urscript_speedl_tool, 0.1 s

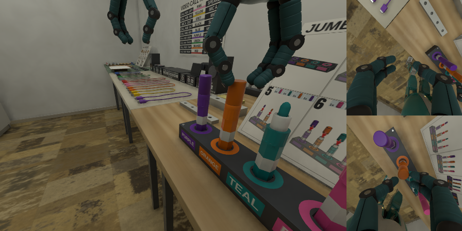R 100 32 209, 3 100 1, 100 -3 -2, 24, tips 0 -21 145, 12 20 146, -12 20 146. L -91 -32 393, -1 100 0, 94 0 -34, 36, tips 0 27 146, 12 -26 146, -12 -26 146. Base. Head 40 25. Camera 205, 0 42 91, 100 0 0

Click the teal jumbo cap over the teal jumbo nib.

speedl(in_tool([-0.170, 0.128, -0.041, 0.03, -0.01, 0.66]), a=5) # right
rq_move(171) # right
set_thumb([0.000, 0.000, 0.000]) # right
set_index([0.000, 0.000, 0.000]) # right
set_middle([0.000, 0.000, 0.000]) # right
speedl(in_tool([0.000, 0.000, 0.000, 0.00, 0.00, 0.00]), a=5) # left
rq_move(182) # left
set_thumb([0.000, 0.000, 0.000]) # left
set_index([0.000, 0.000, 0.000]) # left
set_middle([0.000, 0.000, 0.000]) # left
set_base([0.000, 0.000, 0.00])
set_head([0.00, 0.00])
